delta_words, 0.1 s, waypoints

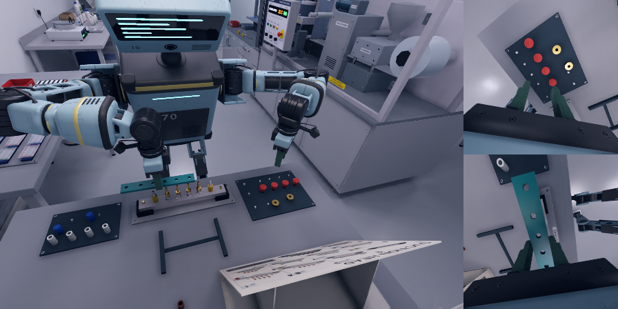R -202 519 485, 0 100 0, -28 0 96, 33. L 203 506 604, 0 100 1, -45 1 -89, 42. Base. Camera 657, 4 63 77, 100 -6 0

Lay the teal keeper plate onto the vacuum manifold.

R right 56 down 9 away 44 cw 1 tipright 1 close 33 L up 1 tipaway 0 B500500500
